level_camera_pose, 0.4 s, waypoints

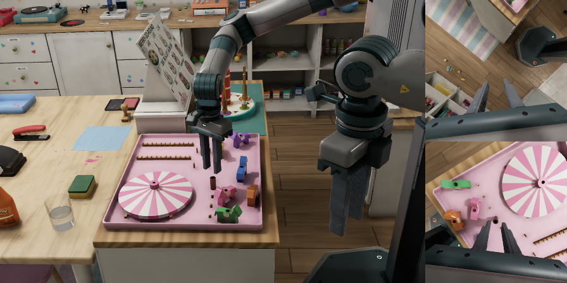R -38 725 1093, 0 100 0, -77 0 64, 30. L 193 476 550, 0 100 0, 71 0 71, 42. Base. Camera 1570, -3 50 86, 100 5 0
R491681523500600500423500564030 L548619387500600500571500571042 B500500500

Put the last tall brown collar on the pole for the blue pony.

R491693522
